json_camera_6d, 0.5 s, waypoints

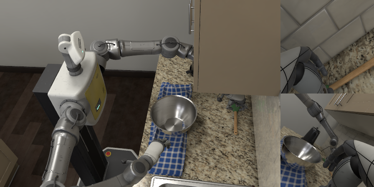R 94 266 1359, 38 27 88, 44 -89 9, 42, tips 14 22 134, 25 79 136, 6 80 135, -12 80 131. L 552 95 1674, 13 67 73, -98 -5 21, 18, tips 16 -26 122, 17 -73 124, 7 -47 80, -11 -44 71. Camera 1409, -13 -66 -74
{"right": {"position": [0.094, 0.266, 1.359], "rotation": [-0.814, -0.356, 0.459, 0.440, -0.894, 0.088], "gripper": 0.042, "thumb": [0.014, 0.022, 0.134], "index": [0.025, 0.079, 0.136], "middle": [0.006, 0.080, 0.135], "ring": [-0.012, 0.080, 0.131]}, "left": {"position": [0.552, 0.095, 1.674], "rotation": [-0.182, 0.741, -0.646, -0.975, -0.052, 0.215], "gripper": 0.018, "thumb": [0.016, -0.026, 0.122], "index": [0.017, -0.073, 0.124], "middle": [0.007, -0.047, 0.080], "ring": [-0.011, -0.044, 0.071]}}

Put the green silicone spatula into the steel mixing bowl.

{"right": {"position": [0.094, 0.266, 1.359], "rotation": [-0.814, -0.356, 0.459, 0.440, -0.894, 0.088], "gripper": 0.042, "thumb": [0.013, 0.022, 0.134], "index": [0.025, 0.078, 0.135], "middle": [0.007, 0.080, 0.135], "ring": [-0.012, 0.080, 0.131]}, "left": {"position": [0.554, 0.100, 1.679], "rotation": [-0.190, 0.742, -0.643, -0.974, -0.059, 0.219], "gripper": 0.015, "thumb": [0.016, -0.029, 0.122], "index": [0.018, -0.073, 0.124], "middle": [0.007, -0.047, 0.080], "ring": [-0.010, -0.043, 0.071]}}
